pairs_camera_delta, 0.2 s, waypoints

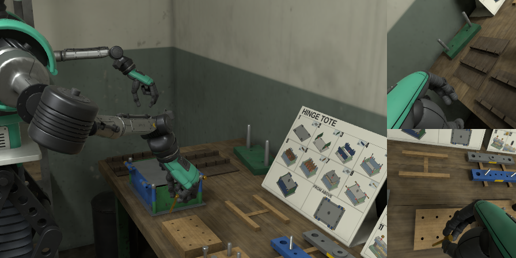R -42 171 1210, -28 78 56, 95 31 4, 4, tips 16 37 123, 23 56 125, 6 56 125, -10 43 56, -22 42 51. L -190 -99 1821, 0 95 31, -100 0 0, 31, tips 15 -24 124, 23 -70 125, 6 -70 125, -10 -40 66, -21 -39 60. Base. Camera 664, 0 -95 -31

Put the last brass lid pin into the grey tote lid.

R: position x=-6 y=-3 z=+7 rotation rx=+5.8 ry=+1.2 rz=+7.5 grip=-4 thumb thumb_x=+0 thumb_y=+11 thumb_z=-4 index index_x=-1 index_y=-5 index_z=-2 middle middle_x=+0 middle_y=-5 middle_z=-2 ring ring_x=+0 ring_y=+0 ring_z=+0 little little_x=+0 little_y=+0 little_z=+0 | L: position x=+0 y=+0 z=+0 grip=-1 thumb thumb_x=+0 thumb_y=+0 thumb_z=+0 index index_x=+0 index_y=+0 index_z=+0 middle middle_x=+0 middle_y=+0 middle_z=+0 ring ring_x=+0 ring_y=+0 ring_z=+0 little little_x=+0 little_y=+0 little_z=+0 | base forward=+0 left=+0 turn_left=+0.0
